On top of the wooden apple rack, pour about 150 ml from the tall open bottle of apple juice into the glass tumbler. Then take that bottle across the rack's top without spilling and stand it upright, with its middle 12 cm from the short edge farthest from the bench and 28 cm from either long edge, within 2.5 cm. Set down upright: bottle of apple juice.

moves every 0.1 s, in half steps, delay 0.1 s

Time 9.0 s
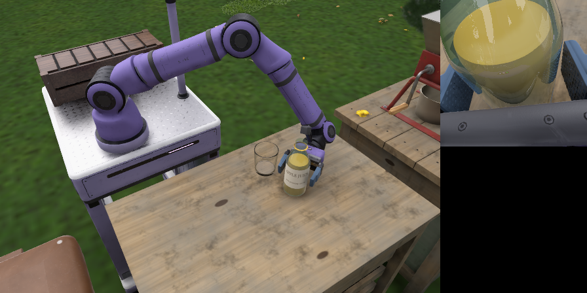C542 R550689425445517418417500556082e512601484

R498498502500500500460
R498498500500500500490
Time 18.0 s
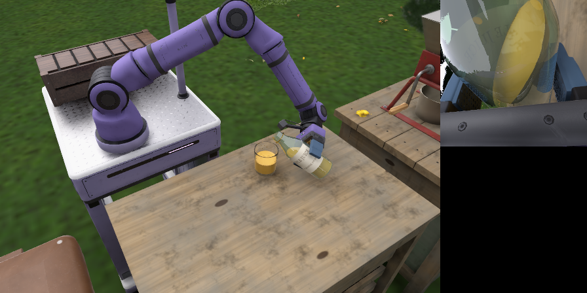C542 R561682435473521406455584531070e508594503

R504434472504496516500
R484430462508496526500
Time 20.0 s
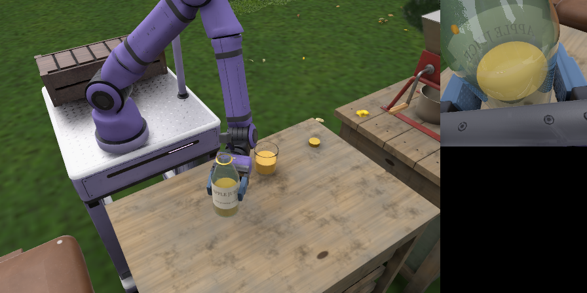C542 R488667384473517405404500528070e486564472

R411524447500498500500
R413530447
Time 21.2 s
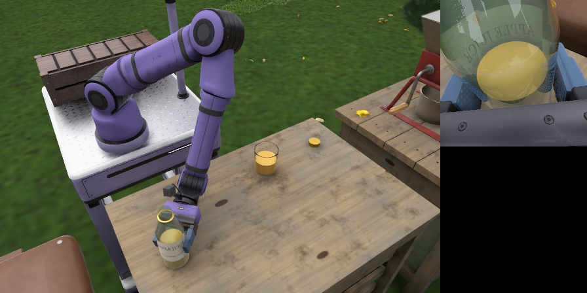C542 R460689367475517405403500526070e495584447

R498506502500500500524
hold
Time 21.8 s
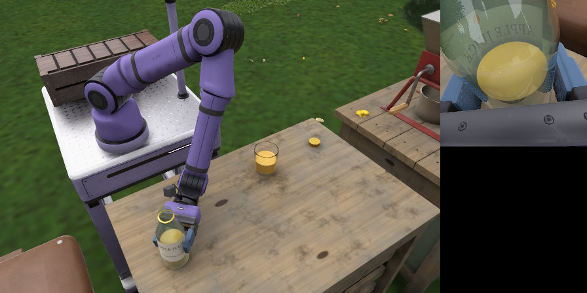C542 R460690367475518405403500526087e495585447

hold
hold
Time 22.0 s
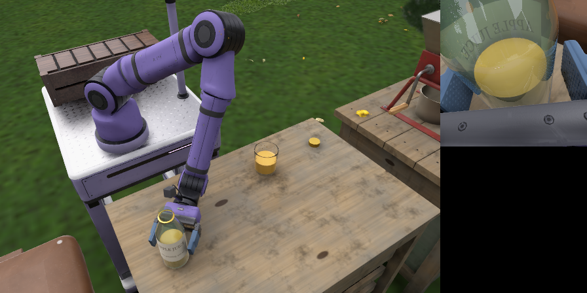C542 R460690367475517405403500526094e496585447

R500496506
R502496514e506498514
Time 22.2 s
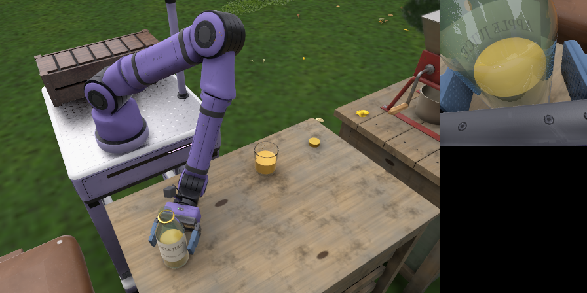C542 R460690367475517405403500526094e496585447

R506494530e508494526
R511490550
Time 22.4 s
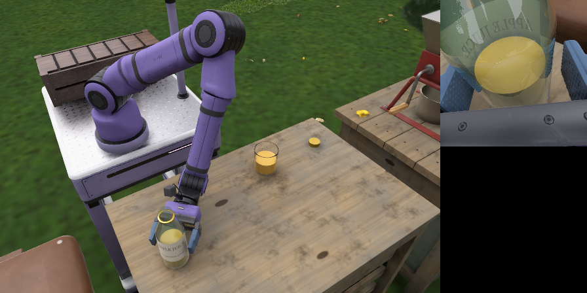C542 R461690369475517405403500526094e496585450

R515484562506500498500
R517476568516500496500
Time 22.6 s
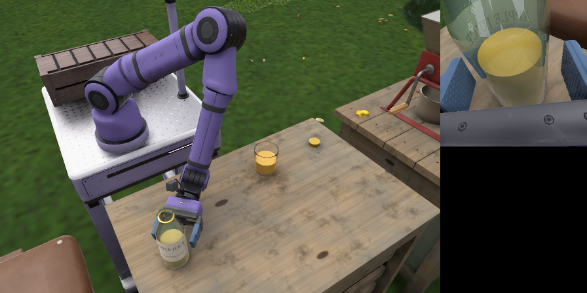C542 R462689375475518405403500525094e496582455

R515472566524500494500
R511472556528500492500
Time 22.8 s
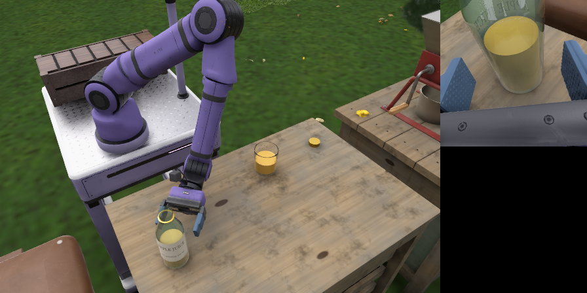C542 R464686382475525406403500526094e491573459

R512472546530500492500
R510470540526500494500
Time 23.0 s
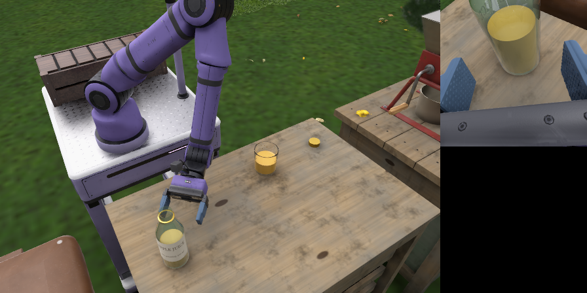C542 R466683389476538411403500526094e484564462

R508470532518500496500
R504476524510500496500
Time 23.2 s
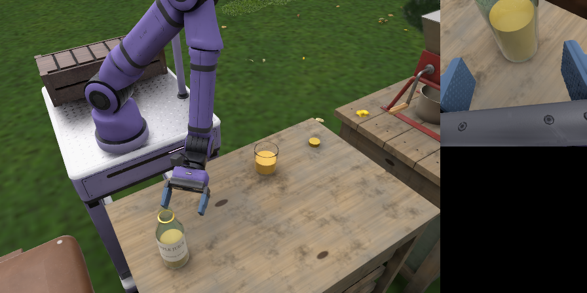C542 R467680392477544413403500525094e478557465

R502484514
hold
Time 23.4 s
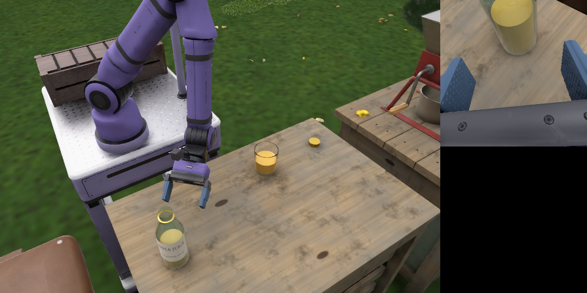C542 R467678394478547415403500525094e475555466

hold
hold
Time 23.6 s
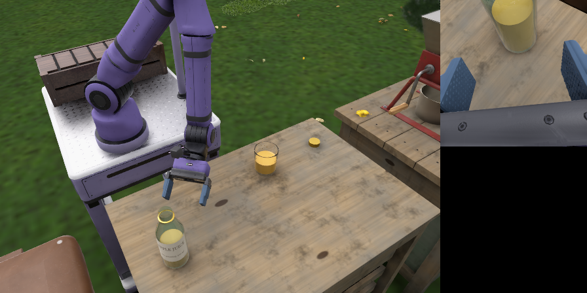C542 R468678394478547415403500525094e475555466

hold
hold
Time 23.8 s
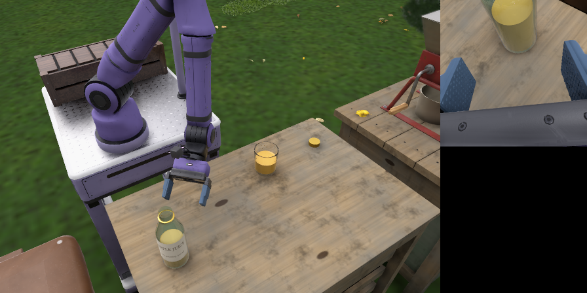C542 R467678394478547415403500525094e475555466

hold
hold
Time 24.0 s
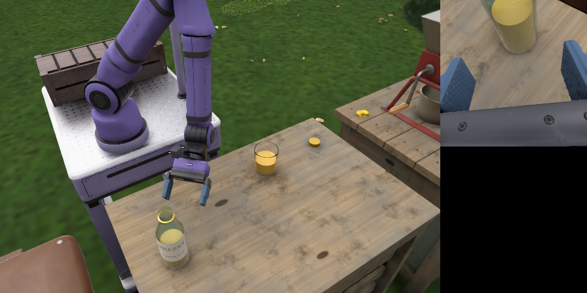C542 R467678394478547415403500525094e475555466

hold
hold
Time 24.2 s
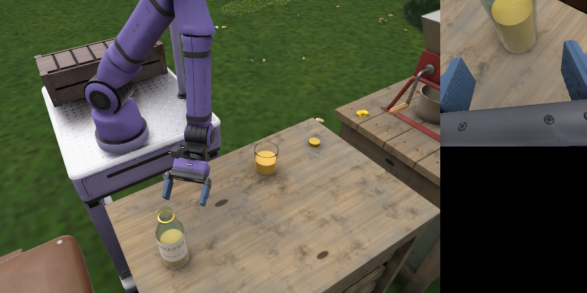C542 R467678394478547415403500525094e475555466

hold
hold
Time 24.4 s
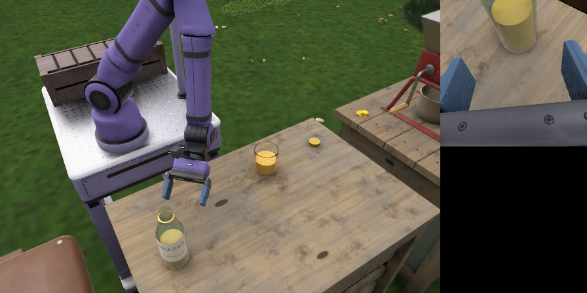C542 R467678394478547415403500525094e475555466

hold
hold
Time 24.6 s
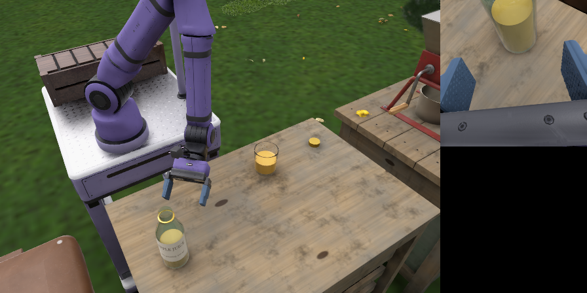C542 R467678394478547415403500525094e475555466

hold
hold
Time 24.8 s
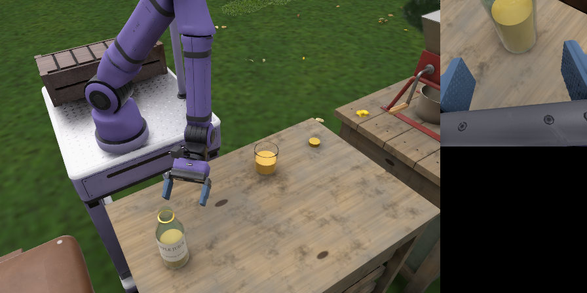C542 R467678394478547415403500525094e475555466

done
